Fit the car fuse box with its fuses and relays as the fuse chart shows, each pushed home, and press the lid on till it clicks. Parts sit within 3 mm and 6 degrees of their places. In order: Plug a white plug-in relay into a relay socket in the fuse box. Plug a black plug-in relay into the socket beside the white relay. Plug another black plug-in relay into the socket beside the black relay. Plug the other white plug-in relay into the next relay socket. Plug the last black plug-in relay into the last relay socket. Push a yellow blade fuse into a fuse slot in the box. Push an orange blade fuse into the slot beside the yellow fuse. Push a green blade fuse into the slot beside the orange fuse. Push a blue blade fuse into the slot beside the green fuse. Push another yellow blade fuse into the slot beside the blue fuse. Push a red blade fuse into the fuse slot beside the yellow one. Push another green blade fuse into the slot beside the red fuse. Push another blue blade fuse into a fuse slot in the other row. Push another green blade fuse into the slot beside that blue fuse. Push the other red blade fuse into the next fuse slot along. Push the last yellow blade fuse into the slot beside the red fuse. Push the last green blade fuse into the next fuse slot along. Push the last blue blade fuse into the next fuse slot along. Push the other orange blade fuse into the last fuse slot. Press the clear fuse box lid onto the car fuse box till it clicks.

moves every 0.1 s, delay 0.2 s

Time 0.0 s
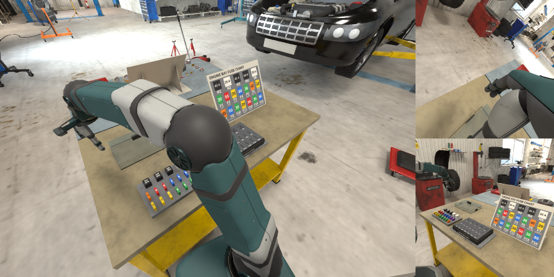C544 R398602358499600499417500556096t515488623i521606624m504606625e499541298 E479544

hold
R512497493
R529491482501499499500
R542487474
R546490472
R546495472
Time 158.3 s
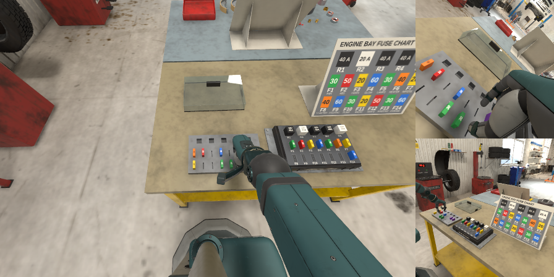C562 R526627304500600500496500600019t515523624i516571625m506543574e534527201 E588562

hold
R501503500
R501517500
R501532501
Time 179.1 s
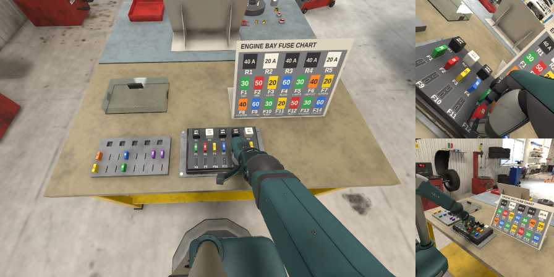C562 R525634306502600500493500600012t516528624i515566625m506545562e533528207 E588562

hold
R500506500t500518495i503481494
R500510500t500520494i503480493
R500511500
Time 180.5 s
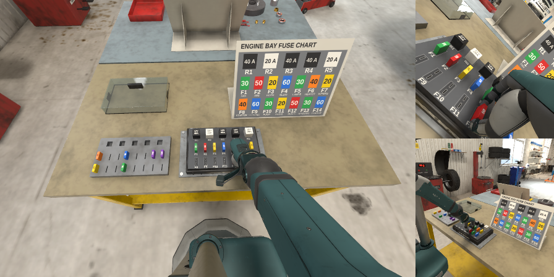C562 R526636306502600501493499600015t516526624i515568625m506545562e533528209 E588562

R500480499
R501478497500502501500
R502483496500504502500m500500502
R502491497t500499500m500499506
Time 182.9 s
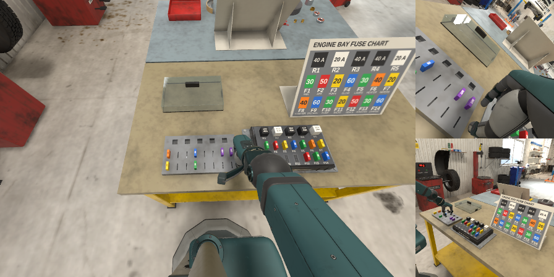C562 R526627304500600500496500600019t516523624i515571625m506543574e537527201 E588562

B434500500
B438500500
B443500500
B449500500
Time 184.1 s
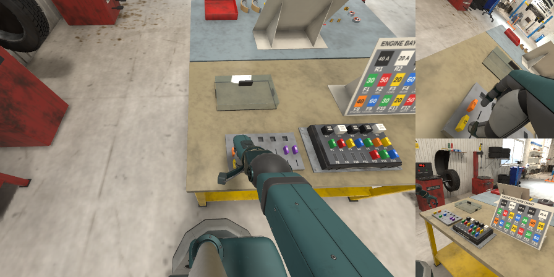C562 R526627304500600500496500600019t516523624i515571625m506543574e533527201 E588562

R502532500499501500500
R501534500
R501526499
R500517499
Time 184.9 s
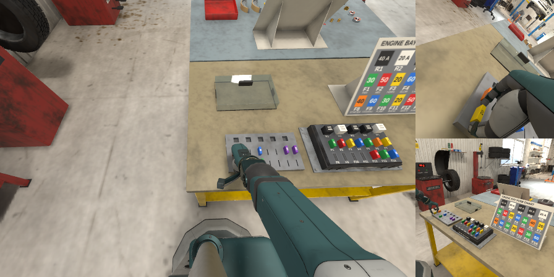C562 R527643304500600500497500600019t516523624i515570625m506543574e533529212 E588562

hold
Rt499505500i500495500
Rt500511500i501489500
Rt500511500i501489500
Rt500501500i500499500
Rt501504498i501495498m500500499
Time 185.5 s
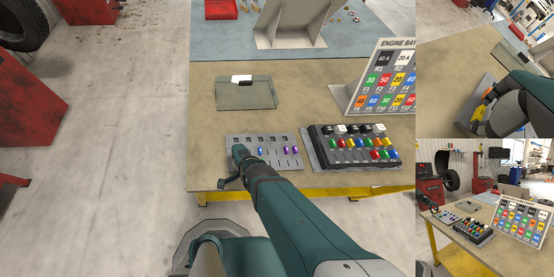C562 R527643304500600500497500600013t515527625i515567626m506543574e533529212 E588562

Rt501509497i501490496m500500497
Rt501511497i501489497
R499494500t501512497i502488497m500500497
R499485500m500500497
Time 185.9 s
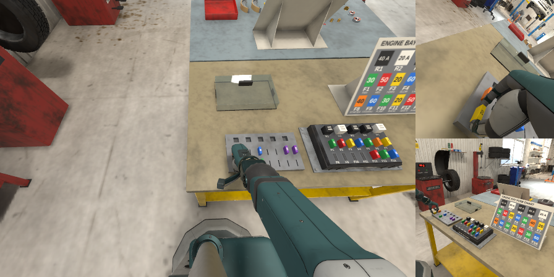C562 R527643304500600500497500600013t515527624i515566625m506543572e533529212 E588562

R500470500m500500497
R500460502i501488497m500500497
R498464504500500500500
R497475505m500500497
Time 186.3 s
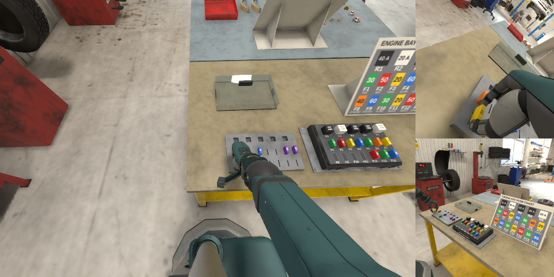C562 R527632305500600500497500600012t515527624i516566625m507543568e533527205 E588562

R498488504
Rm500500497
hold
hold
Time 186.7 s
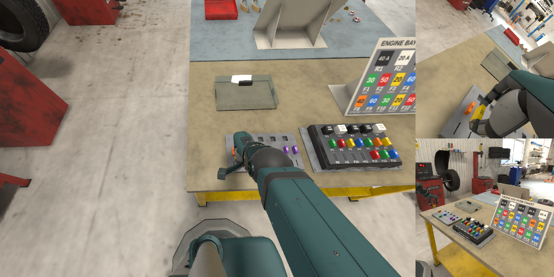C562 R526625306500600500497500600013t515527624i515566625m507543565e533527202 E588562

Rm500501499 B502500500
B508500500
B517500500
B526500500
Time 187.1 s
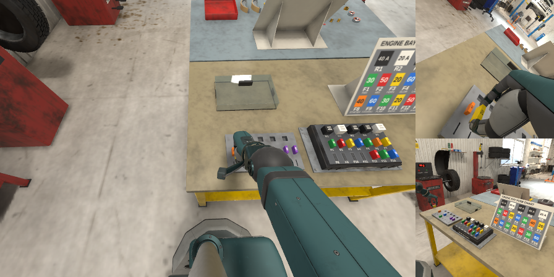C562 R526625306500600500497500600013t515527624i515566625m507544563e533527202 E588562

B535500500
B542500500
B550500500
B556500501
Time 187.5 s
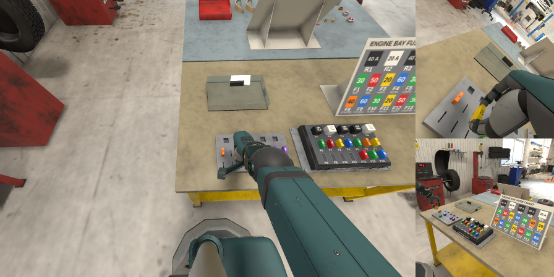C562 R526625306500600500497500600013t515527624i515566625m507544563e533527202 E588562

B562500501
B566500501
B569500500
B571500500
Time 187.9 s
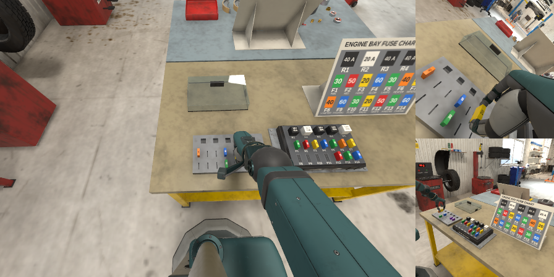C562 R526625306500600500497500600013t515527624i515566625m507544563e529527202 E588562

B571500500
B571500501
B570500501
B567500501
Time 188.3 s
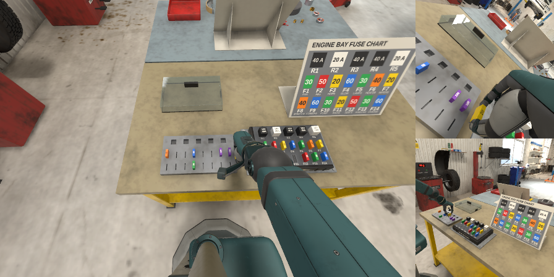C562 R526625306500600500497500600013t515527624i515566625m507544563e533527202 E588562

B563500500
B558500500
B553500500
B545500500
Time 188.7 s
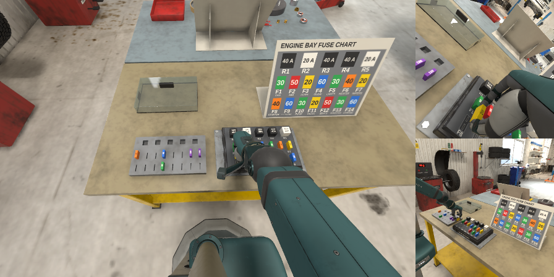C562 R526625306500600500497500600013t515527624i515566625m507544563e533527202 E588562

B537500500
B529500500
B521500500
B512500500
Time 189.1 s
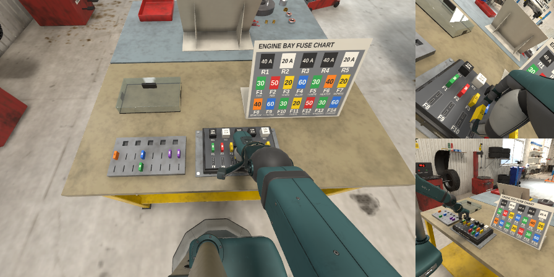C562 R526625306500600500497500600013t515527624i515566625m507544563e533527202 E588562

hold
hold
hold
hold
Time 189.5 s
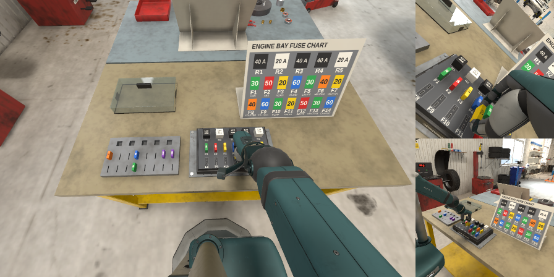C562 R526625306500600500497500600013t515527624i515566625m507544563e533527202 E588562

R502507499
R503514499t501516496i502484495m500501500
R503515500t501517496i502483495
R502512500500501500500t501517495
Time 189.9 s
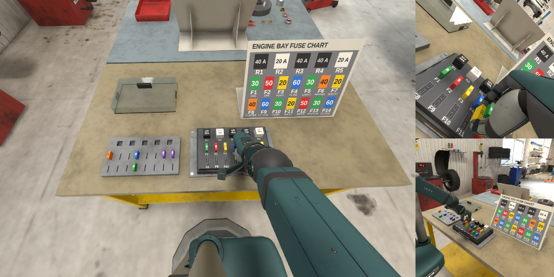C562 R527629306500600500497500600013t515527624i515566625m507545563e533527203 E588562

R501507499i503483495
hold
R500500500
hold
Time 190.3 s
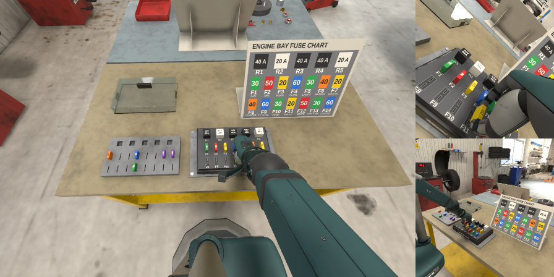C562 R527631306500600500498500600013t515528624i515566625m507545563e533527205 E588562

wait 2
R500501500
R500504500
R499507499
R499506499
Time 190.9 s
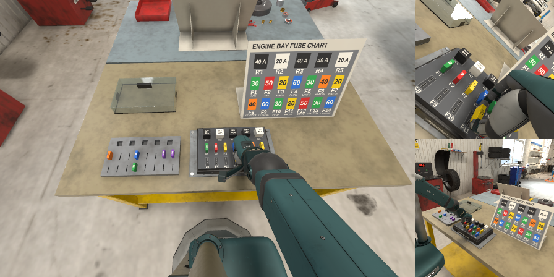C562 R527632306500600500498500600013t515528624i515566625m507545563e533528206 E588562

hold
R500502500500500500500
hold
Rt502519495i503480494
R500506500t502520494i503479493
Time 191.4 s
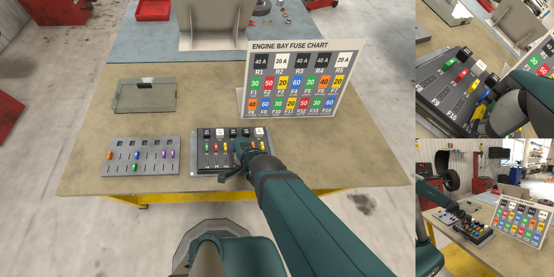C562 R527633306500600500498500600013t515528624i515566625m507545563e533528207 E588562

R500511500
R500511499t502521494
R500510499
hold
hold
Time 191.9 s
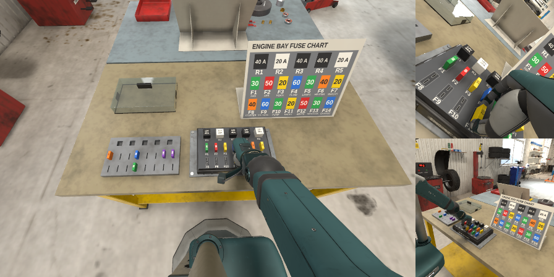C562 R527636306500600500498500600013t515528624i515565625m507545563e533528209 E588562

R500504499t502516496i503484496
R500502498t501505499i501495499
R500501498t500499500i500501500
R500498498t500496500i500503500
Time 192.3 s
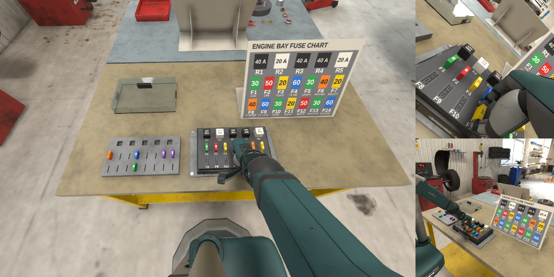C562 R527636306500600500498500600013t515527624i515567626m507545563e533528208 E588562

R500490499t500495500i500503500
R500482499
R499480498t500498500
R499484497500499500500m500499503
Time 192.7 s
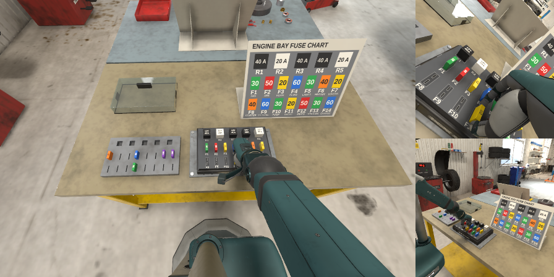C562 R527632305500600500498500600019t515523624i515570626m507545563e533527205 E588562

R499492498m500499506
Rm500498507
Rm500499507
hold
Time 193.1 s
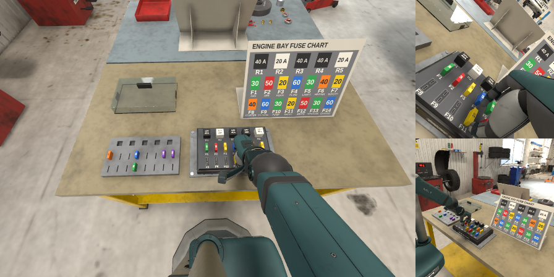C562 R526628305500600500497500600019t515523624i515571626m507544569e533527202 E588562

hold
R500499500m500501502 B495500500
B486500500
B474500500
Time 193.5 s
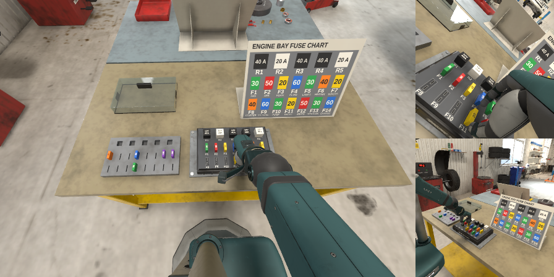C562 R526628305500600500497500600019t515523624i515571626m507543573e533527202 E588562

B464500500
B455500500
B448500500
B441500500
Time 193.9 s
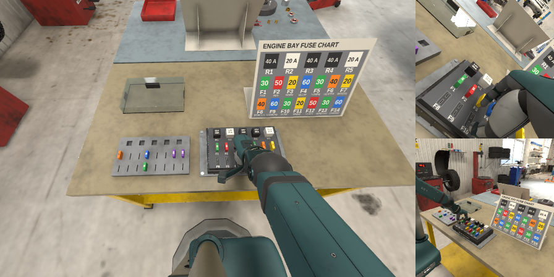C562 R526627305500600500497500600020t515523624i515571626m507544574e536527202 E588562

B436500500
B432500500
B431500500
B431500500
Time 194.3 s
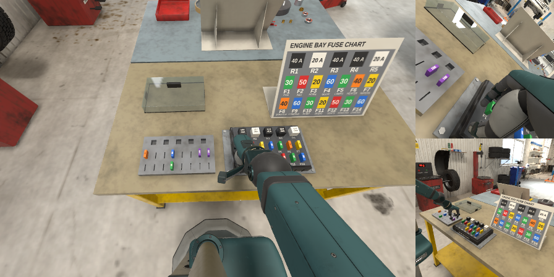C562 R526627305500600500497500600020t515523624i515571626m507544574e537527202 E588562

B433500500
B437500500
B442500500
B448500500
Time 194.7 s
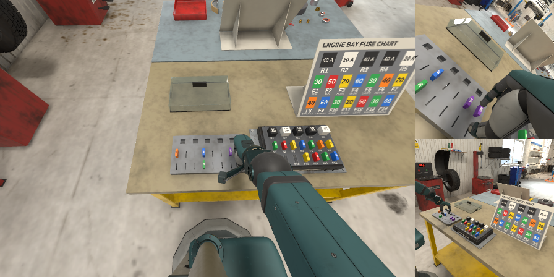C562 R527627305500600500497500600020t515523624i515571626m507544574e537527202 E588562

B456500500
B466500500
B476500500
B487500500
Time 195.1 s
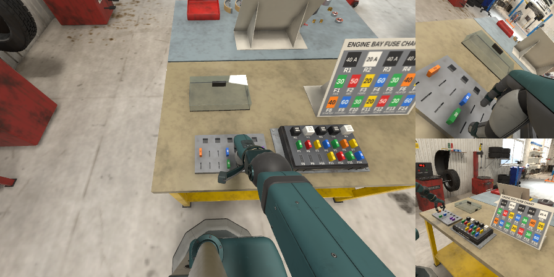C562 R527627305500600500497500600020t515523624i515571626m507544574e534527202 E588562

hold
hold
hold
hold
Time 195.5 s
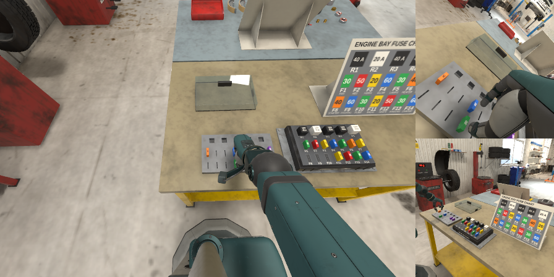C562 R526627305500600500497500600020t515523624i515571626m507544574e533527202 E588562

hold
hold
R502517499500501500500
R504533499
R503534500
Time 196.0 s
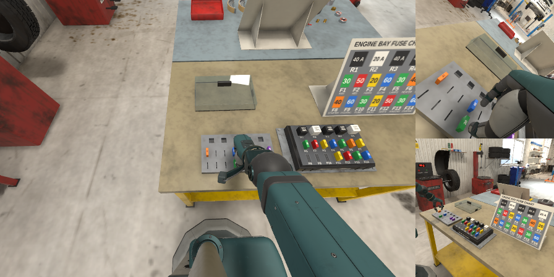C562 R527630305500600500498500600020t515522624i515571626m507544574e533527203 E588562

R501526500
R500517499
R500511500
hold
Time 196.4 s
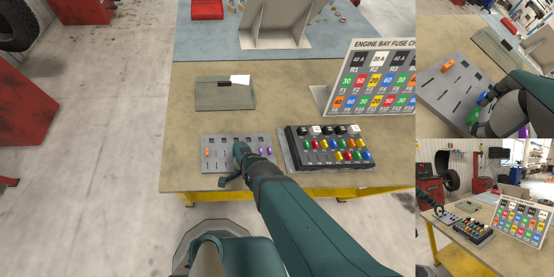C562 R527642304500600500498500600020t515522624i515571626m507544574e533528212 E588562

hold
R500501500i499502500
hold
Rt500505500i500494500
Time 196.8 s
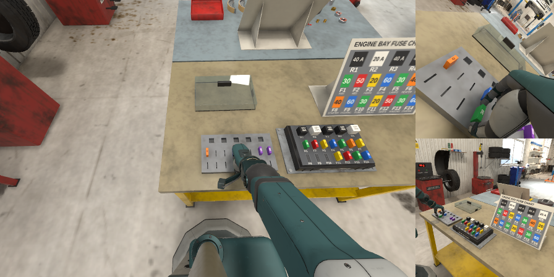C562 R527643304500600500498500600019t515522624i515570626m507544574e533529213 E588562

Rt500512500i501488500
Ri501488500
Rt500501500i500497499
Rt501505498i501493497m500500499
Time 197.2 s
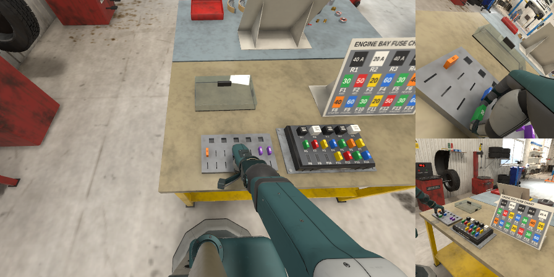C562 R527643305500600500498500600013t515526625i515566627m507544574e533529213 E588562

Rt501509497i502489496m500500497
R500499499t501511497i502488496
R500494499m500500497
R500486500m500500497
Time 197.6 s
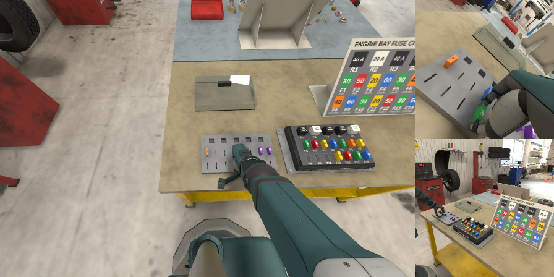C562 R527643304500600500498500600013t515526624i515565625m507544572e533529212 E588562

R500470501m500500497
R499459503t501511497m500500497
R498463503500499500500
R497475504m500500497
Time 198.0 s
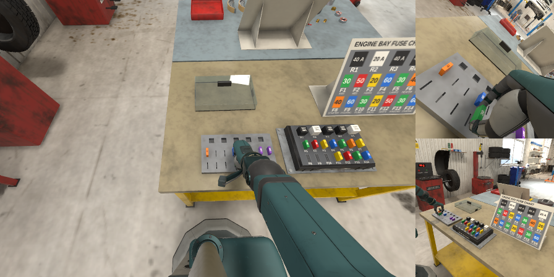C562 R527632305500600500498500600014t515526624i516565625m507544568e533527205 E588562

R498487503
Rm500500497
hold
Rm500501498
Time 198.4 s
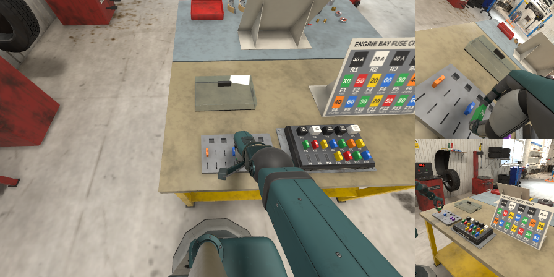C562 R526625306500600500497500600014t515526624i516565625m507544565e533527201 E588562

hold
B505500500
B515500500
B527500500
B538500500
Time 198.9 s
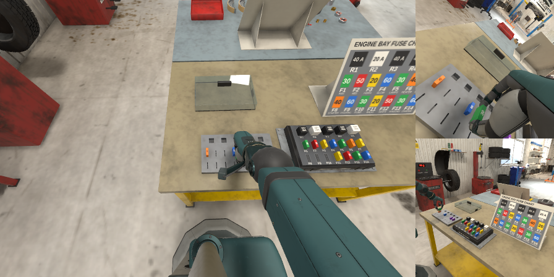C562 R527625306500600500497500600014t515526624i515565625m507545563e535527201 E588562

B547500500
B554500500
B560500500
B565500500
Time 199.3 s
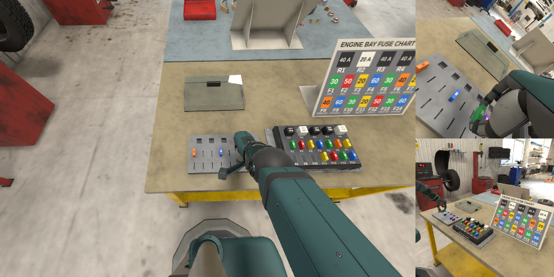C562 R527625306500600500497500600014t515526624i515565625m507545563e533527201 E588562

B568500500
B568500500
B567500500
B563500500
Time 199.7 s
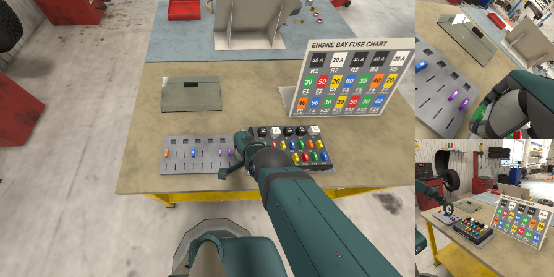C562 R526625306500600500497500600014t515526624i515565625m507545563e537527202 E588562

B558500500
B551500500
B543500500
B533500500
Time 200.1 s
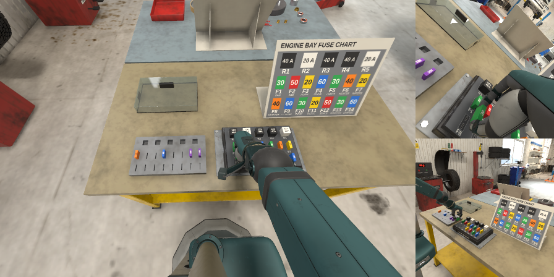C562 R526625306500600500497500600014t515526624i515565625m507545563e533527201 E588562

B522500500
B511500500
hold
hold
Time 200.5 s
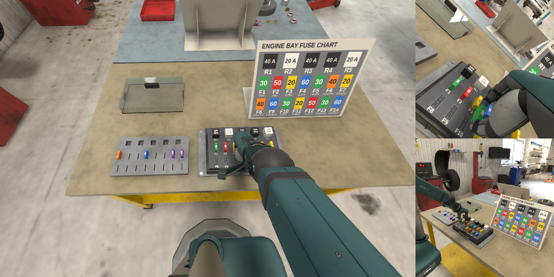C562 R526625306500600500497500600014t515526624i515565625m507545563e533527201 E588562

hold
hold
R499507500t502514497i501488497
R497514500500499500500t502517496i502485496
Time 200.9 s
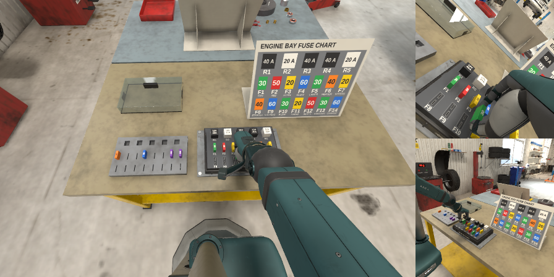C562 R526625306500600500497500600014t515526624i515565625m507545563e533527201 E588562

R498516500t502517495i502484495
R499513499t502517495i503482495
R500507499
hold
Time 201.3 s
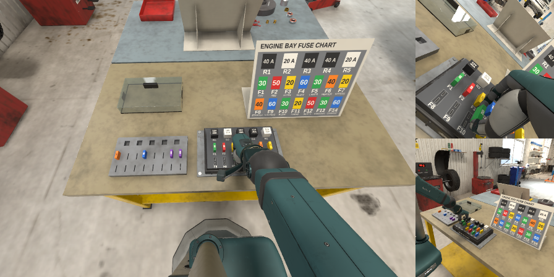C562 R526631306500600500496500600013t516527624i515566625m507545563e533527205 E588562

hold
hold
R500501500
R500502500
R500505500
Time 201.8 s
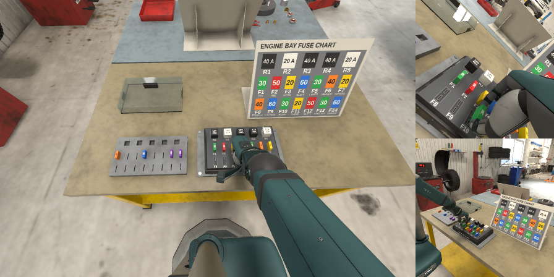C562 R526631306500600500496500600013t516527624i515565626m507545563e533527205 E588562

R500508500
hold
hold
hold
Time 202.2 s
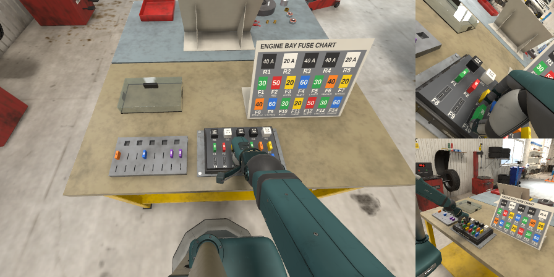C562 R526633306500600500496500600013t516527624i515565626m507545563e533528207 E588562

R500507499t501519494i503479493
R500511499t501520494
R500511499
R500510499
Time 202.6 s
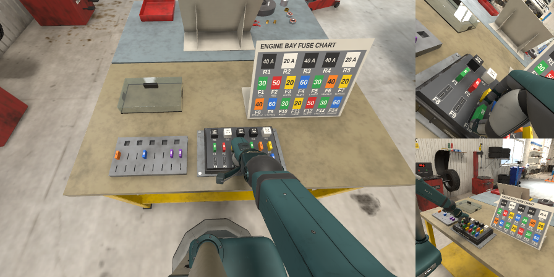C562 R526635306500600500496500600013t515527624i515565626m507545563e533528208 E588562

Ri504478493
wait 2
R500504499t500510497i501489497
R500502498t499500500i499500500
R500501498t500498500i500502500
